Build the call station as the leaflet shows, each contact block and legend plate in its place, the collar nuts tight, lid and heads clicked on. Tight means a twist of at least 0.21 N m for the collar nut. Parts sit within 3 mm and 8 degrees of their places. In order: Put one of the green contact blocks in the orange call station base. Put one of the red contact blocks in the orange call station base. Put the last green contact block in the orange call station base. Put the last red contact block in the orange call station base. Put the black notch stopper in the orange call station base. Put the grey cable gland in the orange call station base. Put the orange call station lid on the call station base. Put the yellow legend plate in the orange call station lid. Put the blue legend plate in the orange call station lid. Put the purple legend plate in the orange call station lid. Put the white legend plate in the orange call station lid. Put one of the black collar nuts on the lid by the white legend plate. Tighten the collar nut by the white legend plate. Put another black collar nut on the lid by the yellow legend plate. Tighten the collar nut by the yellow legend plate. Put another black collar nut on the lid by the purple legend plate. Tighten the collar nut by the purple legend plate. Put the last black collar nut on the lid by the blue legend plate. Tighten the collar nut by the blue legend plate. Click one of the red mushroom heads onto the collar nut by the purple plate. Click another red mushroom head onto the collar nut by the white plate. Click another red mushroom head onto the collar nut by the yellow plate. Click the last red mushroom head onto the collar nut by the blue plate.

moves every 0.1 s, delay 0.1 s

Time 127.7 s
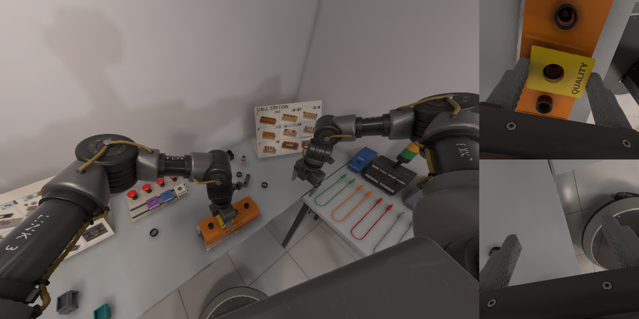C545 R571652359500600499551499414089e617552334 L487660327500600500551500414063e433565315

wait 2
L499501500500501501500
L499502499
L500503499
L500503500
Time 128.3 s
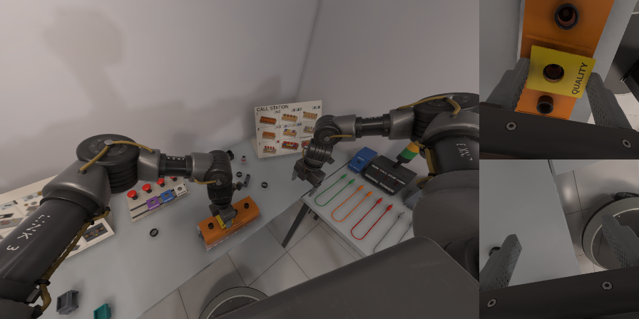C545 R571652359500600499551499414089e617552334 L486661327499600500551501414063e434565315

L500504500
L500505500
L500500500
hold
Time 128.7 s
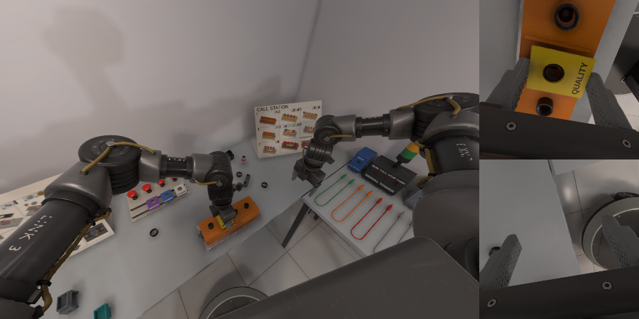C545 R571652359500600500551499414089e617552334 L486661327499600500551501414063e434566315

hold
hold
hold
hold
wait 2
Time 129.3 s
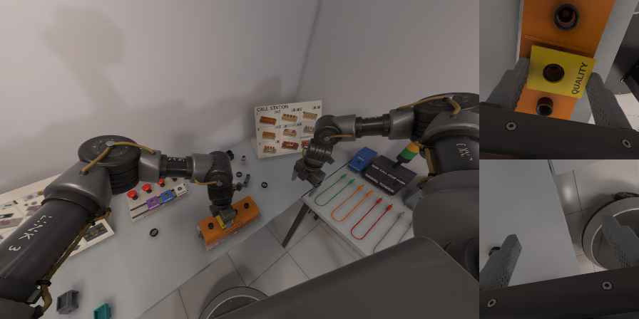C545 R571652359500600499551499414089e617552334 L486661327499600500551501414063e434566315

L499500499
L499501499
hold
L500502500
L500503500
